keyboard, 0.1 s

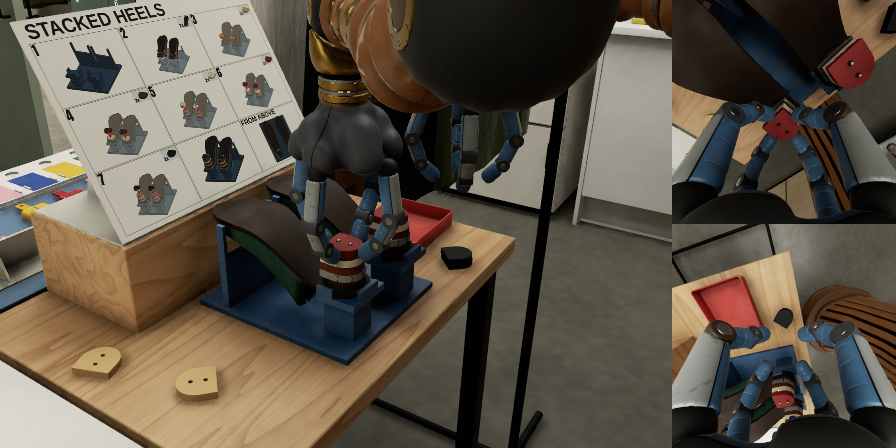R 183 370 941, 0 100 0, -7 0 -100, 61, tips 0 -40 179, 40 0 179, 0 40 179, -40 0 179. L 8 388 750, 0 100 0, 56 0 83, 40, tips 0 29 179, 31 0 179, 0 -30 179, -29 0 179. Camera 529, 0 44 90, 100 1 0

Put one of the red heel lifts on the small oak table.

L> r3 x15 thumb 0 3 1 index 4 0 1 middle 0 -4 2 ring -4 0 1
